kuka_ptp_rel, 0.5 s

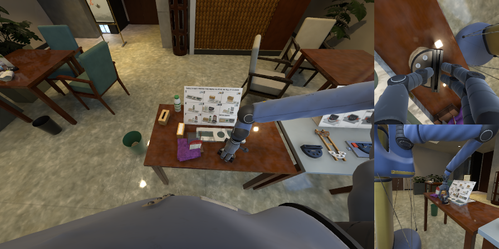R joints 88 47 -123 130 -63 -20 21, 480 -233 805, -4 2 -100, -84 54 4, 15, tips 0 -19 176, 15 19 177, -15 19 178. Torso joints 779. Base. Camera 130 -1 1586, 59 5 -80, 8 -100 0

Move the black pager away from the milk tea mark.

PTP_REL {A1 5.15, A2 3.84, A3 0.60, A4 2.82, A5 -1.97, A6 4.11, A7 11.49}
GRIP(0.4)
SET_torso({t1 -13.8})
